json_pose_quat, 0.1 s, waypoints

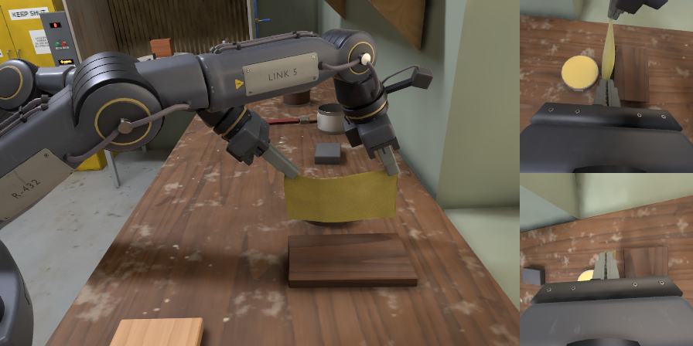R 715 -489 143, 42 -15 -89, -70 -68 -22, 2. L 598 -361 141, 48 -49 -72, -71 -70 0, 2. Camera 167 -779 430, 59 68 -44, 73 -68 -7
{"right": {"position": [0.715, -0.489, 0.143], "rotation": [0.017, -0.886, 0.401, -0.231], "gripper": 0.002}, "left": {"position": [0.598, -0.361, 0.141], "rotation": [0.142, 0.856, -0.360, 0.343], "gripper": 0.002}}

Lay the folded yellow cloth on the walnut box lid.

{"right": {"position": [0.698, -0.507, 0.114], "gripper": 0.000}, "left": {"position": [0.581, -0.378, 0.113], "gripper": 0.000}}
